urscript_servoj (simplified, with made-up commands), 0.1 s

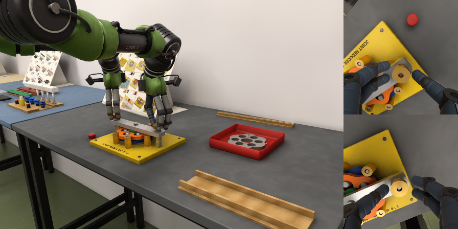R joints -8 17 68 33 -71 108, 575 -106 939, -3 -8 -100, -29 -95 9, 36, tips 0 -28 146, 12 25 147, -12 25 146. L joints -20 17 67 -33 -71 -108, 575 92 937, -6 -6 -100, 70 71 -9, 35, tips 0 27 145, 12 -26 147, -12 -25 146. Torso joints 843. Base. Camera 17 -675 1202, 71 65 -29, 67 -74 -4
right: servoj([-0.1399, 0.2942, 1.1866, 0.5770, -1.2469, 1.8881])
right: rq_move(182)
right: set_thumb([0.000, -0.028, 0.146])
right: set_index([0.012, 0.025, 0.147])
right: set_middle([-0.012, 0.025, 0.146])
left: servoj([-0.3457, 0.3020, 1.1702, -0.5833, -1.2377, -1.8771])
left: rq_move(184)
left: set_thumb([0.000, 0.027, 0.145])
left: set_index([0.012, -0.026, 0.147])
left: set_middle([-0.012, -0.025, 0.146])
set_torso([0.843])
set_base([0.000, 0.000, 0.0000])

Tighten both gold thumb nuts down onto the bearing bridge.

right: servoj([-0.1308, 0.4178, 1.0028, 0.5994, -1.5994, 1.2748])
right: rq_move(181)
right: set_thumb([0.000, -0.027, 0.146])
right: set_index([0.012, 0.026, 0.147])
left: servoj([-0.3571, 0.4249, 0.9861, -0.6066, -1.5902, -1.2664])
left: rq_move(182)
left: set_thumb([0.000, 0.028, 0.145])
left: set_index([0.012, -0.025, 0.147])
